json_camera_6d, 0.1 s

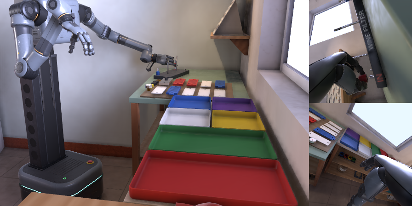R -331 -232 1363, 0 96 28, 88 13 -45, 96, tips 17 -13 122, 29 106 123, 6 107 125, -18 107 121. L 145 -277 2156, 93 21 29, -30 0 95, 7, tips 16 -28 124, 25 -58 124, 6 -45 63, -14 -43 56. Base. Camera 1198, 0 -96 -28
{"right": {"position": [-0.331, -0.232, 1.363], "rotation": [0.472, -0.245, 0.847, 0.881, 0.132, -0.454], "gripper": 0.096, "thumb": [0.017, -0.013, 0.122], "index": [0.029, 0.106, 0.123], "middle": [0.006, 0.107, 0.125], "ring": [-0.018, 0.107, 0.121]}, "left": {"position": [0.145, -0.277, 2.156], "rotation": [-0.197, 0.979, -0.060, -0.300, -0.002, 0.954], "gripper": 0.007, "thumb": [0.016, -0.028, 0.124], "index": [0.025, -0.058, 0.124], "middle": [0.006, -0.045, 0.063], "ring": [-0.014, -0.043, 0.056]}, "base": [0.000, 0.000, 0.000]}

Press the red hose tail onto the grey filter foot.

{"right": {"position": [-0.331, -0.232, 1.363], "rotation": [0.473, -0.245, 0.847, 0.881, 0.132, -0.454], "gripper": 0.096, "thumb": [0.017, -0.013, 0.122], "index": [0.029, 0.106, 0.124], "middle": [0.006, 0.107, 0.125], "ring": [-0.018, 0.107, 0.121]}, "left": {"position": [0.145, -0.273, 2.157], "rotation": [-0.193, 0.979, -0.061, -0.299, 0.000, 0.954], "gripper": 0.000, "thumb": [0.019, -0.040, 0.122], "index": [0.024, -0.048, 0.121], "middle": [0.006, -0.045, 0.063], "ring": [-0.014, -0.043, 0.056]}, "base": [0.000, 0.000, 0.000]}
